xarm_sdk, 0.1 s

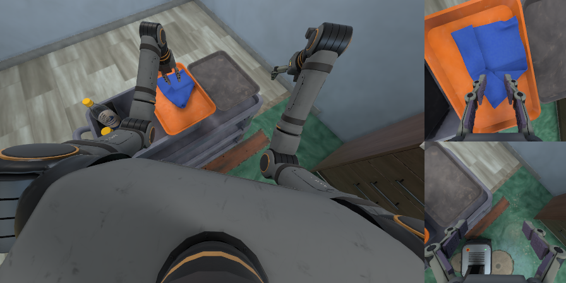R 583 -192 1101, 44 -5 -90, -1 -100 5, 106. L 589 304 994, 17 1 -99, 47 -88 7, 37. Camera 110 12 1526, 35 7 -93, 20 -98 0
right.set_servo_cartesian([583.2, -191.7, 1101.5, 176.6, -26.1, 0.8])
right.set_gripper_position(850)
left.set_servo_cartesian([588.7, 304.4, 994.4, 175.9, -8.7, 28.9])
left.set_gripper_position(299)

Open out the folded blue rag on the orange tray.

right.set_servo_cartesian([583.2, -191.6, 1101.5, 176.6, -26.1, 0.8])
left.set_servo_cartesian([571.6, 303.7, 996.4, 173.8, -5.3, 40.1])
